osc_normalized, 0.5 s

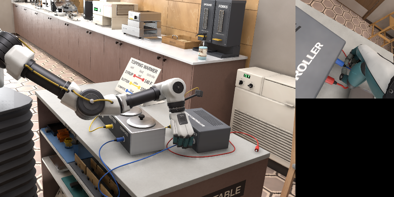R 446 -651 25, 18 19 -96, -46 -85 -26, 0, tips 17 35 106, 19 56 108, 7 43 74, -10 41 66, -22 39 59. Base. Camera -533 -1242 600, 74 58 -33, 63 -77 5

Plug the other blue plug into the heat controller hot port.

[0.000, 0.000, 0.000, 0.000, 0.000, 0.000, 0.99, 0.007, 0.022, -0.009, 0.009, -0.028, -0.016, 0.000, -0.001, -0.020, 0.000, 0.000, -0.020, 0.004, 0.000, -0.008, 0.000, 0.000, 0.000]
